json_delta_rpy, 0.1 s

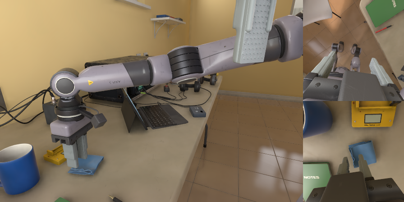R 594 -429 799, 4 -1 -100, -58 -82 -1, 28. L 400 -57 1086, 0 0 -100, 0 -100 0, 94. Camera 538 14 1095, -32 -89 -33, -94 34 -2

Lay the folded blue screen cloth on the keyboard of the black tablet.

{"right": {"position": {"x": -3.5, "y": -0.5, "z": 1.3}, "rotation": {"roll": 0.4, "pitch": -0.5, "yaw": -6.0}, "grip": 0.37}}
